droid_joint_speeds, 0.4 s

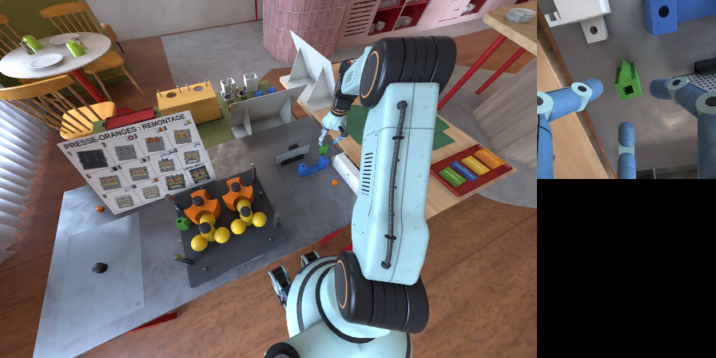R joints 30 38 83 6 51 -83, 478 -292 891, 0 0 -100, 65 76 0, 51, tips 0 -34 146, 29 17 146, -29 17 147. Torso joints 255. Base. Camera 38 183 1489, 49 -21 -85, -38 -92 0

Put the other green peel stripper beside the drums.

[-0.01, 0.07, 0.03, 0.01, -0.10, -0.01, 0.69, 0.000, 0.000, 0.001, -0.002, 0.000, 0.002, 0.001, 0.001, 0.002, 0.000, 0.000, 0.000, 0.000]
